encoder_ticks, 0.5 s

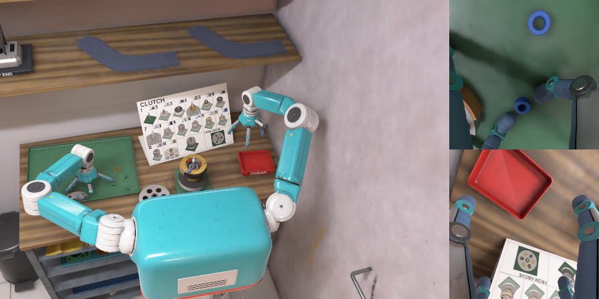R joints 122 53 -133 81 135 -64 -54, 539 -297 192, 0 1 -100, 19 98 1, 126, tips 0 -73 123, 72 0 123, 0 72 123, -72 0 123. L joints 61 67 -71 88 -95 74 42, 487 388 2, -1 0 -100, 99 13 -1, 29, tips 0 21 110, 94 0 111, 0 -21 110, -96 0 109. Torso joints 412. Base. Camera -672 176 1555, 63 -20 -75, -21 -97 9
3431,2651,537,2965,3589,1323,1436,126,0,-73,123,72,0,123,0,72,123,-72,0,123,2739,2807,1239,3052,964,2892,2524,29,0,21,110,94,0,111,0,-21,110,-96,0,109,412,0,0,2048

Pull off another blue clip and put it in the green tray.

3431,2652,537,2965,3589,1323,1436,126,0,-73,123,72,0,123,0,72,123,-72,0,123,2744,2812,1242,3059,969,2900,2525,27,0,20,110,94,0,111,0,-21,110,-93,0,110,412,0,0,2048
